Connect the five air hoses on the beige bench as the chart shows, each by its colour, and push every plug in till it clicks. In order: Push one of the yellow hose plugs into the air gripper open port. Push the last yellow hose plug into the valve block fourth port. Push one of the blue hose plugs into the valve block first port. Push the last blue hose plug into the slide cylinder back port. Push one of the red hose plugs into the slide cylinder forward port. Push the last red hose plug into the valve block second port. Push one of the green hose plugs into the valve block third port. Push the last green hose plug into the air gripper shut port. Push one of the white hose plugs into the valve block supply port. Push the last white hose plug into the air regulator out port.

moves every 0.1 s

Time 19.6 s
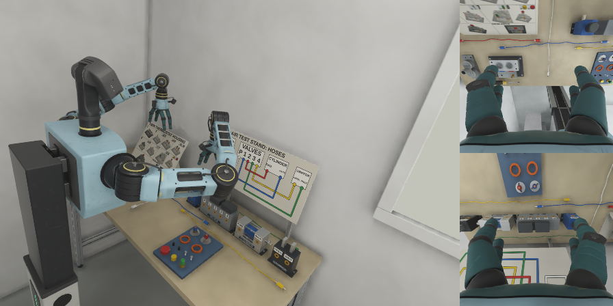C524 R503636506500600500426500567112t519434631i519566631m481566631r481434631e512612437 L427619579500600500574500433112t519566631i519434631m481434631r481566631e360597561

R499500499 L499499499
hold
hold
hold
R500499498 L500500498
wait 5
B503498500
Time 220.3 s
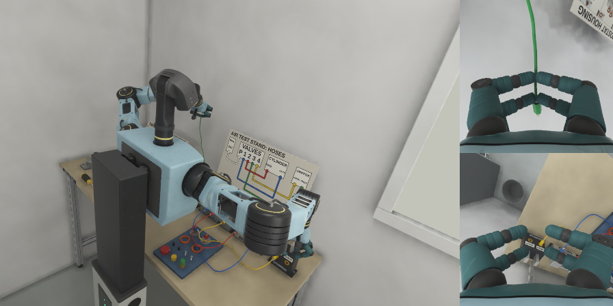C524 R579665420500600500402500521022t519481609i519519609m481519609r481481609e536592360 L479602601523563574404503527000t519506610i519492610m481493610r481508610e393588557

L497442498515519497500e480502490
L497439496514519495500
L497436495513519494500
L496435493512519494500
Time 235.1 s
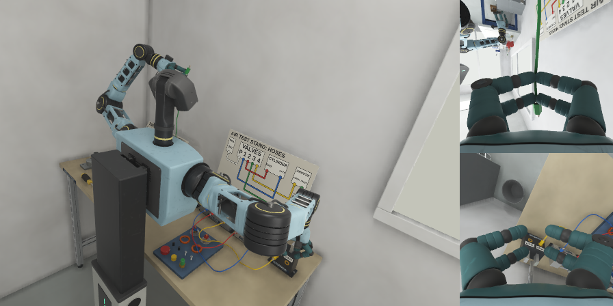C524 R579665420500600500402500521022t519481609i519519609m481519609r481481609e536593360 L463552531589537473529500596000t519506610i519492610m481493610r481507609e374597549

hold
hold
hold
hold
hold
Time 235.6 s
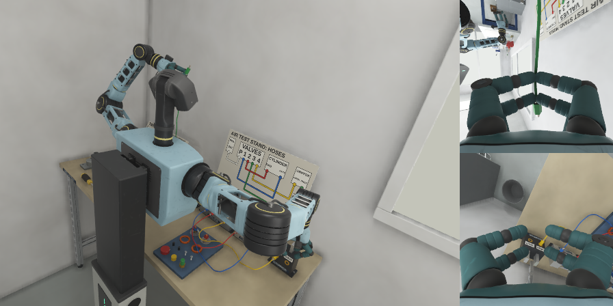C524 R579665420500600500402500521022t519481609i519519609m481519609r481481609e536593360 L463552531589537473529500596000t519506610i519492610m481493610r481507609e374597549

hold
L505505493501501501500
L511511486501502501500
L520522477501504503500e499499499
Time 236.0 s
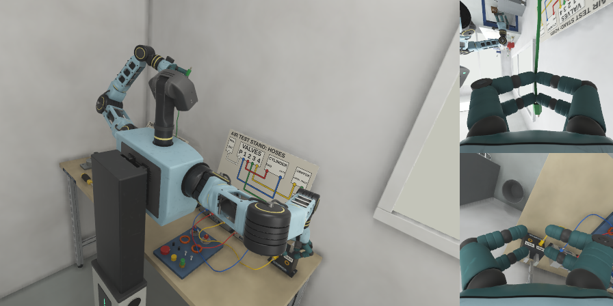C524 R579665420500600500402500521022t519481609i519519609m481519609r481481609e536593360 L465554529588537472530500595000t519506610i519492610m481493610r481507609e375597549

L527530472501505504500
L531538471502506507500
L533544472503506509500
L533548475504506512500
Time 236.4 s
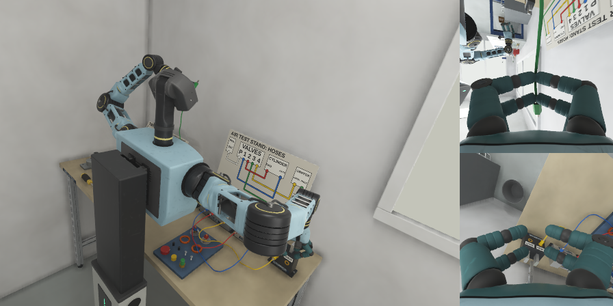C524 R579665420500600500402500521022t519481609i519519609m481519609r481481609e536593360 L474565520584544468536500593000t519506610i519492610m481493610r481507609e375596549

L532550478505505513500
L531551480505504514500
L531551481505502514500e520480508
L532551482505500514500
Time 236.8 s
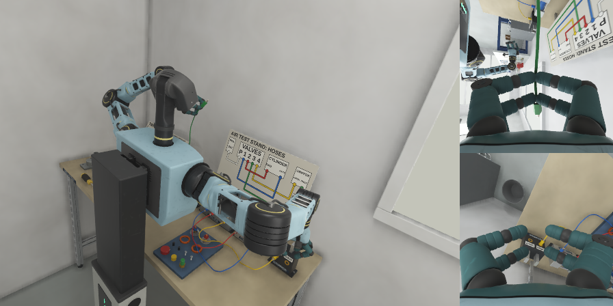C524 R579665420500600500402500521022t519481609i519519609m481519609r481481609e536593360 L484581513575558468539500592000t519506610i519492610m481493610r481507609e381592552

L532551483505498515500
L533551485505496515500
L532552486505495515500
L532552487505495515500e542469504
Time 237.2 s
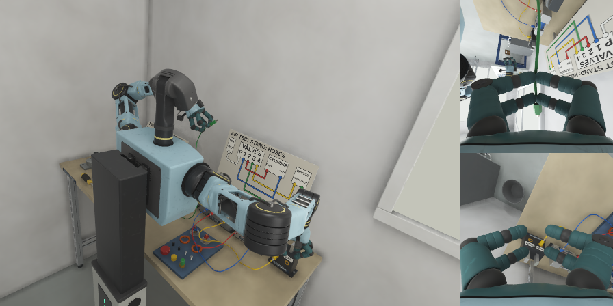C524 R579665420500600500402500521022t519481609i519519609m481519609r481481609e536592360 L494597509566571474536501593000t519506610i519492610m481493610r481507609e391583554

L531553487506495515500
L529554487506494515500
L527554486505492515500e552468494
L525553484503487515500
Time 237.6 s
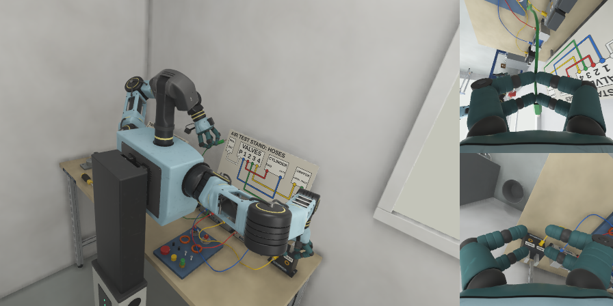C524 R579665420500600500402500521022t519481609i519519609m481519609r481481609e536593360 L504614505555582482530501595000t519506610i519492610m481493610r481507609e405574554

L524552483502483514500
L524550482501480514500e561468476
L524549482500478513500
L523549482500478513500
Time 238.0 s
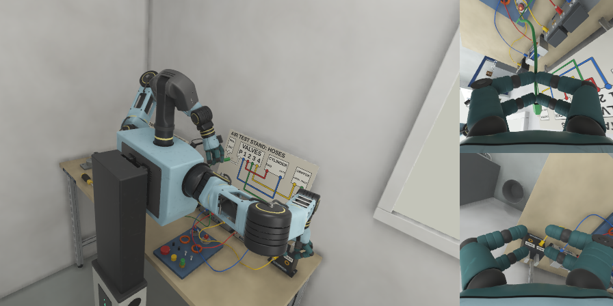C524 R579665420500600500402500521022t519481609i519519609m481519609r481481609e536593360 L511630499544590493510503599000t519506610i519492610m481493610r481507609e424564547

L521549483500478513500e565484467
L518550485500478513500
L516551487500477513500
L511552490500477512500e555505470
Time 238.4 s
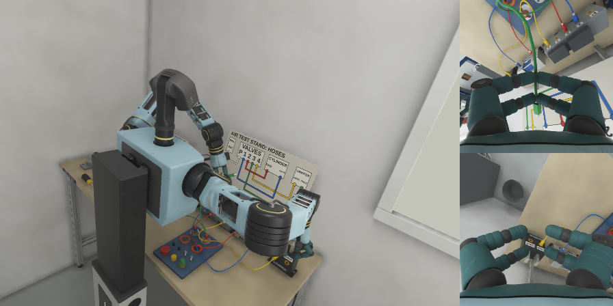C524 R579665420500600500402500521022t519481609i519519609m481519609r481481609e536592360 L517646495530595502486502599000t519506610i519492610m481493610r481507609e443561537

L507553494499477512500
L500555498498477510500e541513479
L493556503497476509500
L486558507496476507500
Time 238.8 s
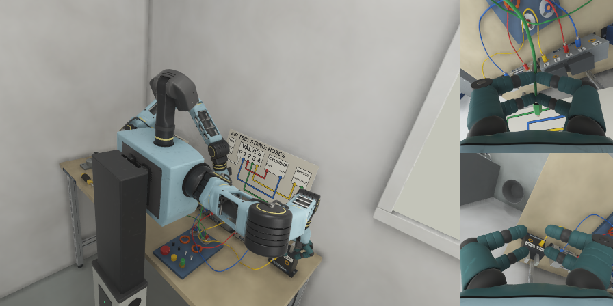C524 R579665420500600500402500521022t519481609i519519609m481519609r481481609e536593360 L517663494518598506462501593000t519506610i519492610m481493610r481507609e457564530

L482558509496476507500e526517491
L480559510495476506500
L480559510496477506500e525525499
L483560509496479506500e524538510
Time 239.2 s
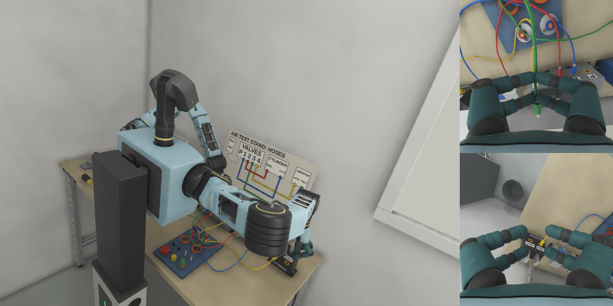C524 R579665420500600500402500521022t519481609i519519609m481519609r481481609e536593360 L511682498509599505440501580000t519506610i519492610m481493610r481507609e464570528

L486561507497481506500e523550521
L490562506498487504500e519561526
L494561505e514565527
L496554504e509560522
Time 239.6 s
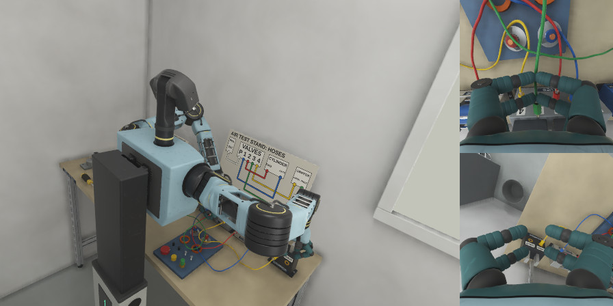C524 R579665420500600500402500521022t519481609i519519609m481519609r481481609e536593360 L509701500503600504429500571000t519506610i519492610m481493610r481507609e471587535

L498543502500499499500e505550517
L499527501
hold
hold
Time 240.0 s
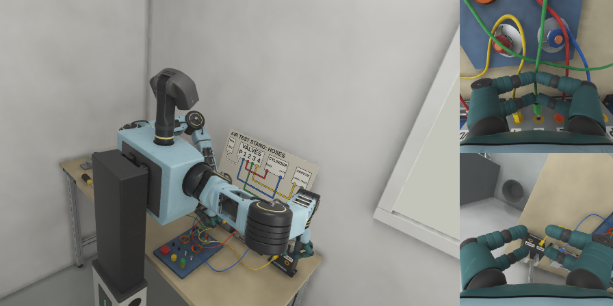C524 R579665420500600500402500521022t519481609i519519609m481519609r481481609e536592360 L509710500504600504429500570000t519506610i519492610m481493610r481507609e473599539

hold
hold
hold
hold
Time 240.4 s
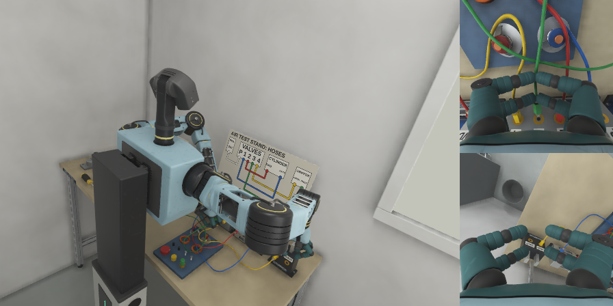C524 R579665420500600500402500521022t519481609i519519609m481519609r481481609e536592360 L509710500504600504429500570000t519506610i519492610m481493610r481507609e472600539

hold
L498499500
hold
hold
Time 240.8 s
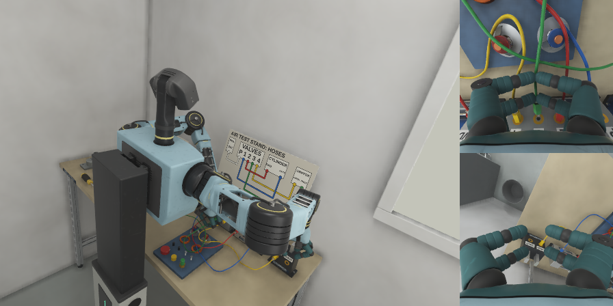C524 R579665420500600500402500521022t519481609i519519609m481519609r481481609e536592360 L509710500504600504429500571000t519506610i519492610m481493610r481507609e472600539

hold
hold
hold
hold
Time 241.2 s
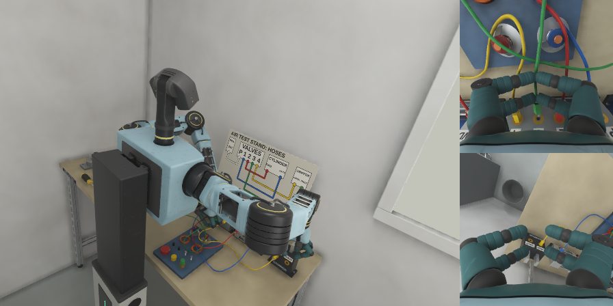C524 R579665420500600500402500521022t519481609i519519609m481519609r481481609e536592360 L509710500504600504429500571000t519506610i519492610m481493610r481507609e472600539

hold
hold
hold
hold
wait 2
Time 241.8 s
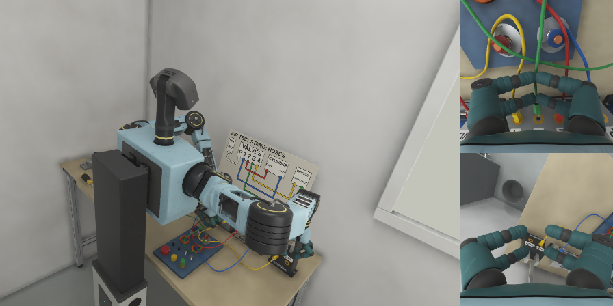C524 R579665420500600500402500521022t519481609i519519609m481519609r481481609e536592360 L509710500504600504429500571000t519506610i519492610m481493610r481507609e472600539

hold
hold
hold
L500500502
L501500504
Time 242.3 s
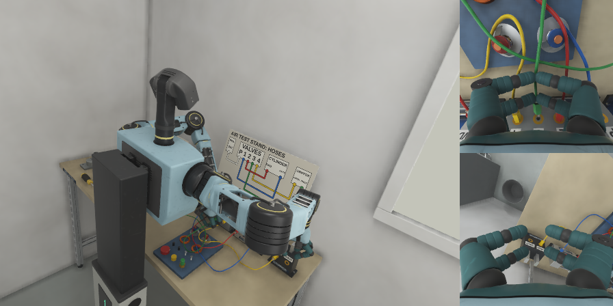C524 R579665420500600500402500521022t519481609i519519609m481519609r481481609e536592360 L509710500504600504429500571000t519506610i519492610m481493610r481507609e472600539

L503500505500501500500
L503499505
L502499504
hold
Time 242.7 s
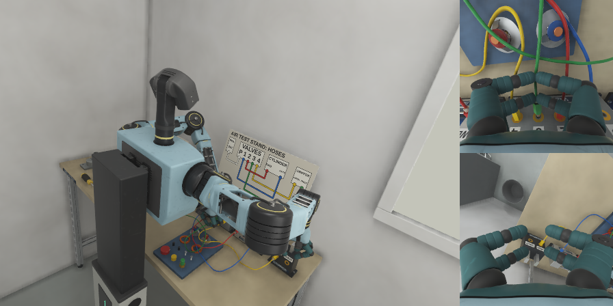C524 R579665420500600500402500521022t519481609i519519609m481519609r481481609e536592360 L510709502504600504430500571000t519506610i519492610m481493610r481507609e472600540

hold
hold
hold
hold
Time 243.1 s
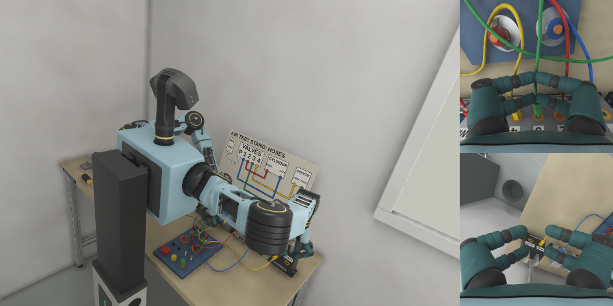C524 R579665420500600500402500521022t519481609i519519609m481519609r481481609e536592360 L510709502504600504430500571000t519506610i519492610m481493610r481507609e472600540

hold
hold
hold
hold
hold
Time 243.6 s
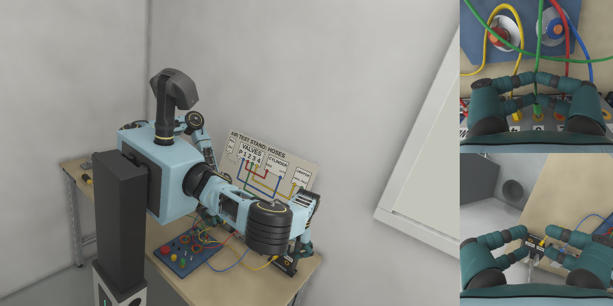C524 R579665420500600500402500521022t519481609i519519609m481519609r481481609e536592360 L510709502504600504430500571000t519506610i519492610m481493610r481507609e472600540

L498500500499500500500
hold
hold
L499500500500500500500
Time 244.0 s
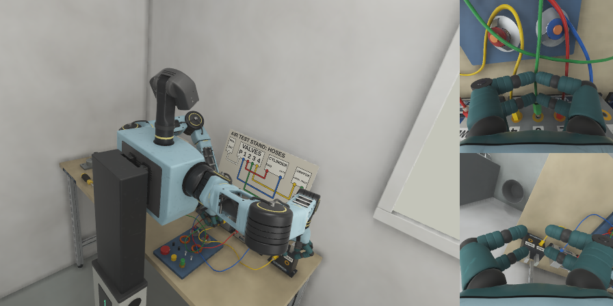C524 R579665420500600500402500521022t519481609i519519609m481519609r481481609e536592360 L510710502504600503430501571000t519506610i519492610m481493610r481507609e472600540

hold
hold
hold
hold
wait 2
